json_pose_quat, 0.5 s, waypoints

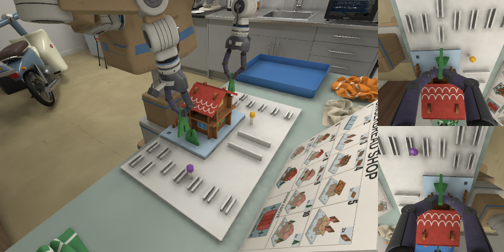R 377 -281 184, 1 16 -99, -100 1 -1, 2, tips 0 -10 144, 0 8 145. L 381 28 185, -4 -16 -99, 100 -1 -4, 1, tips 0 9 145, 0 -9 146. Base. Camera 736 -660 528, -52 60 -61, 78 62 -7
{"right": {"position": [0.377, -0.281, 0.184], "rotation": [0.061, -0.703, 0.706, 0.051], "gripper": 0.002, "thumb": [0.000, -0.010, 0.144], "index": [0.000, 0.008, 0.145]}, "left": {"position": [0.381, 0.028, 0.185], "rotation": [0.042, 0.708, 0.702, -0.070], "gripper": 0.001, "thumb": [0.000, 0.009, 0.145], "index": [0.000, -0.009, 0.146]}, "base": [0.000, 0.000, 0.000]}

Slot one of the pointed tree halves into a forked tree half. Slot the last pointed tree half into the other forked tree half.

{"right": {"position": [0.377, -0.243, 0.180], "rotation": [0.062, -0.703, 0.706, 0.052], "gripper": 0.000, "thumb": [0.000, 0.008, 0.134], "index": [0.000, -0.020, 0.128]}, "left": {"position": [0.381, -0.009, 0.182], "rotation": [0.044, 0.708, 0.701, -0.071], "gripper": 0.000, "thumb": [0.000, -0.012, 0.133], "index": [0.000, 0.024, 0.126]}}
